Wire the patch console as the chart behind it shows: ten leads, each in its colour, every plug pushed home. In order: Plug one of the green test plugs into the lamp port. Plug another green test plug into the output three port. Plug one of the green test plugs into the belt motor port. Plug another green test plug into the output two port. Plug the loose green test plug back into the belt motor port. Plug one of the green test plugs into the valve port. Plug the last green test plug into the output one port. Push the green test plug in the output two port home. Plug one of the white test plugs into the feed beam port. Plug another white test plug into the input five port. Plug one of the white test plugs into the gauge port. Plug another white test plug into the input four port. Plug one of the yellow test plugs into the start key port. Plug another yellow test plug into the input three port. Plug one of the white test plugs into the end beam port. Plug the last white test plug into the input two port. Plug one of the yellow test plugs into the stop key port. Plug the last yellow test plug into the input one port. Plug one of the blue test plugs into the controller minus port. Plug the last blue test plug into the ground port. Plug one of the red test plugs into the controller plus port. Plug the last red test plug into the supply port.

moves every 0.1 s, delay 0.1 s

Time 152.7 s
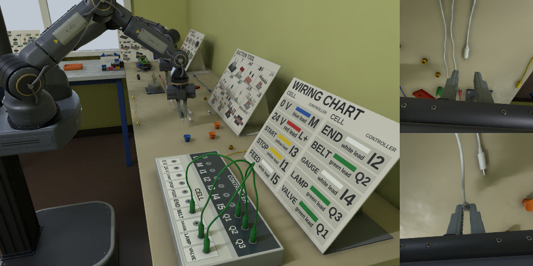C525 R484604524503600505599496512010e420499506 L464592604491594534403500476026e399514610

R497494507517502502500 L499510501513500503500
R499493506518502502500 L500510500514500503500
R499494506517501503500 L500507500513500503500e516511484
R499493506517501502500 L500507498513500503500
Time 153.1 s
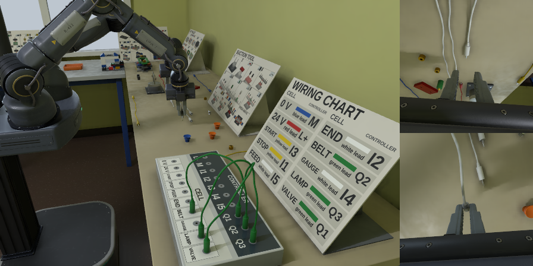C525 R483602527501596527600497509010e424495496 L464596604488586549403500476026e404516605

R497493507517502502500 L499508499513500503500
R497492507517502502500 L499508500513500503500
R498493506517502503500 L499507500513500503500
R498493505516502502500 L499507500512500503500
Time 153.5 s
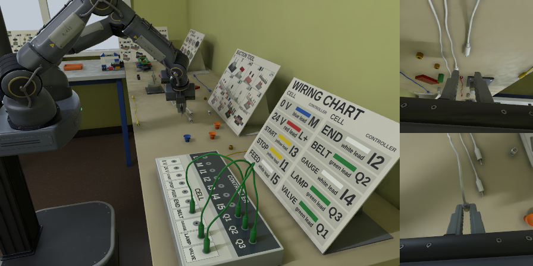C525 R483599530498586551600499505010e430495480 L464600604483573566403500476026e411521596

R498493505514501502500 L499506500511500503500
R498494504510501501500 L499504500508500502500
R500496503506501501500e504504495 L499502500504500501500
R499498501503500500500 L499500500502500500500
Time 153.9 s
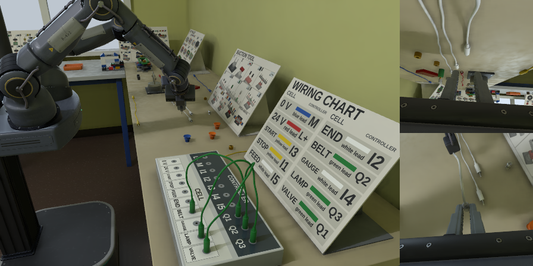C525 R482597532498578563600500504010e432496473 L464602604481565574403499476026e414525592

L499500500
hold
hold
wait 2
R499499501 L499499501
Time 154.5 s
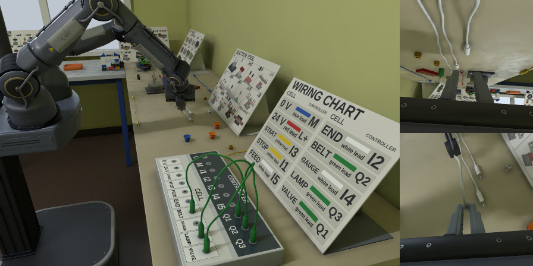C525 R482597532497577564600500504010e433496473 L464602604481564574403500476026e415525591

hold
hold
R499500500
hold
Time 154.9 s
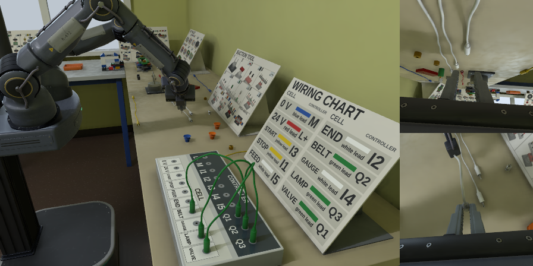C525 R482597532497577564600500504010e433496473 L464602604481564574403500476026e415525591

hold
L499501500500499500496
L499504500
L499508501500499500500
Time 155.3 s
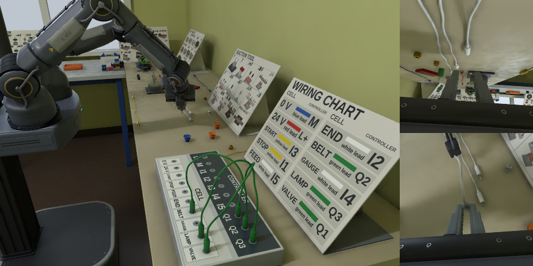C525 R482597532497577564600500504010e433496473 L464603604481564574403500475026e415526591

L499512501500498500506
L499515502
L499516502500498499500e504516501
L499515502500498499500
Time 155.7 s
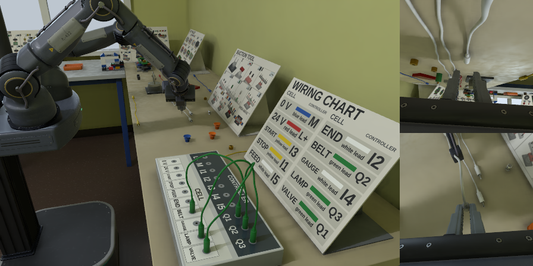C525 R482597532497577564600500504010e433496473 L464609605479564574404500473022e416530591

L500513501
L499510500
L498506500
L498503500
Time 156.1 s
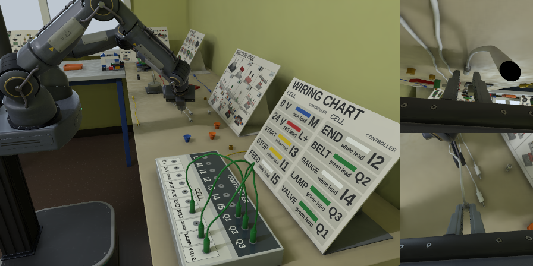C525 R482598532497577564600500504010e433496473 L464613605478564573404500471022e417534590

L499502500
L499501500
hold
hold
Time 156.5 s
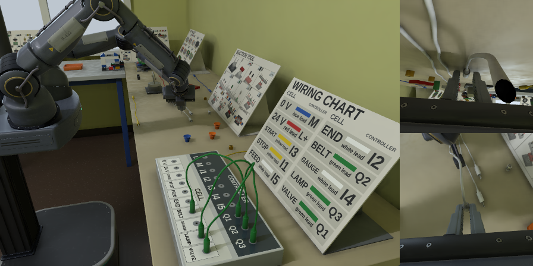C525 R482597532497577564600500504010e433496473 L464614605478564573404500471022e417534590

hold
L499499500500499500478
hold
hold
hold
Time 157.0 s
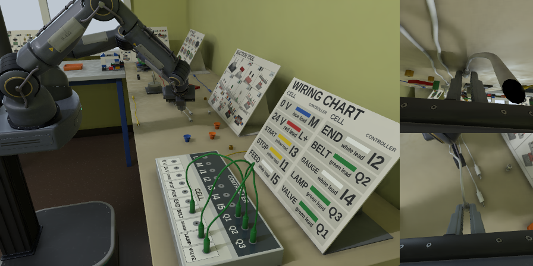C525 R482597532497577564600500504010e433496473 L464614605477564573404500471011e417534590

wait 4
L499497499
L499494499
R497498499500502500500 L500490498
R496496498500504500500 L500487498499500500500
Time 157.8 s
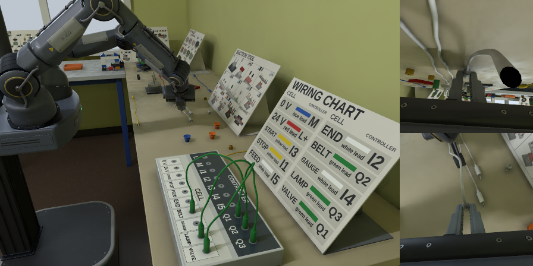C525 R482597532498577564600500504010e433496473 L464613605477564573404500471011e417534590

R493492498500507500500 L501483495497500499500
R491489498500510500500 L502480491496500498500
R489487499500513500500 L504479486493500498500
R489485500500515500500 L505481482491500498500
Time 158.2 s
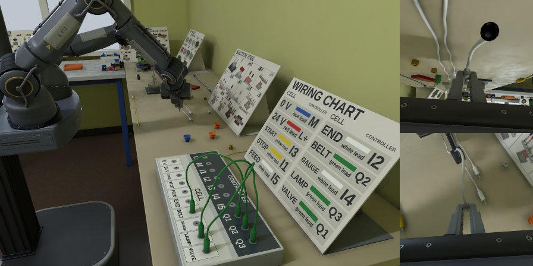C525 R480594532505577564600500492010e430492471 L465606602479568570404500471011e416529591

R488484498500516500500 L506482478488500496500e495490505
R487483497500516500500 L506483474486500495500
R487484496500516500500 L507484473484500495500
R487484496500515500500 L508484472483500495500
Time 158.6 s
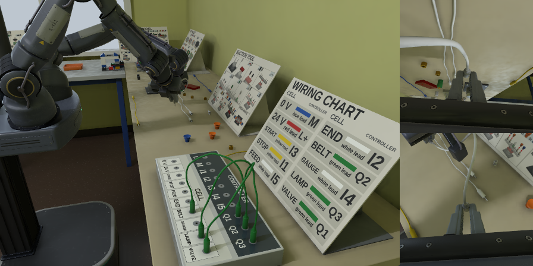C525 R474587531521577561594500467010e419482467 L469598591484582555404500471011e413522593

R487484495500516500500 L508484471482500495500
R486484496500516500500 L508484470483500495500
R485484495500516500500 L508484470483500495500e496498507
R486484495500515500500 L508485469483500495500
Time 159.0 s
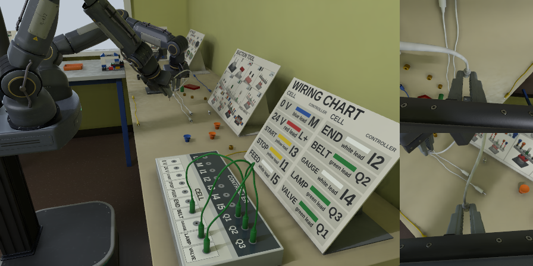C525 R470581529533576555586500448010e412477465 L472592581489593536404500471011e411519595

R486484496500516500500 L507485470483499495500
R487485496500516500500 L507484470483499495500
R487485496499516500500 L507484471483500495500
R486485496499515500500 L507484470483500494500
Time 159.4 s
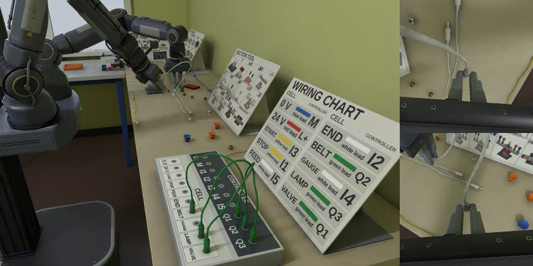C525 R464575526546577545569501428010e398469467 L476585566497600509404500470011e409518598

R487486497500514500500 L507486471483500494500e498505508
R489488496500513500500 L507487470483500494500
R493491497500509500500 L507488469483500495500
R495492499499506499500 L507487468482500495500
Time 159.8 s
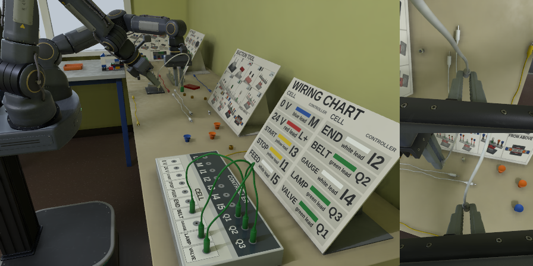C525 R460570525553577536556501417010e381466480 L479580554505599485404500470011e408520601

L507489470483500495500
R499498500 L507490471483500495500
L507489470483500495500e501515507
L508488469483500495500
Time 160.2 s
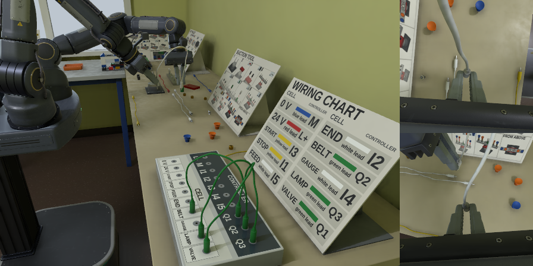C525 R459569525554577534554500416010e378466484 L483576542511592462405499470011e408524603

L508488472484500495500
L507489474485500495500
L505491479488499496500
L503493482491500497500
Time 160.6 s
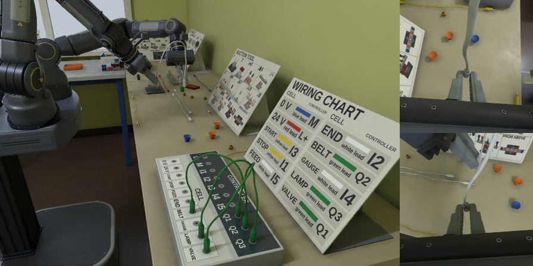C525 R459569525554577534554500416010e378466483 L486572532517582445405500470011e409528604

L502493487494500498500
L501495491496500499500
L500497495498500499500
L499499498499500499500
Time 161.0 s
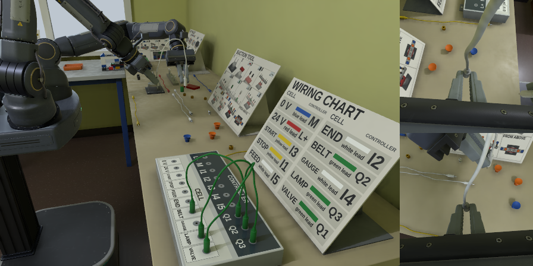C525 R459569525554577534554500416010e378466483 L487570527519577439405500470011e409530604

hold
hold
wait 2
B500497500
B500491500
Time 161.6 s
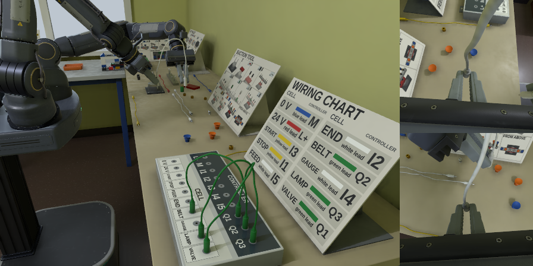C525 R459569525554577534554500416010e378466483 L487570527519576438405500470011e409530604

R499499498501500500500 B500483500
B499474500
B499465501
B499457501
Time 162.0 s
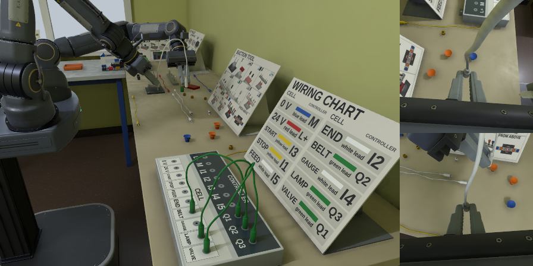C525 R461569517554577535554500416010e381466472 L489570520519576438405500470011e412530595

B499451500
R500500499 B499445500
B498439501
B498434501
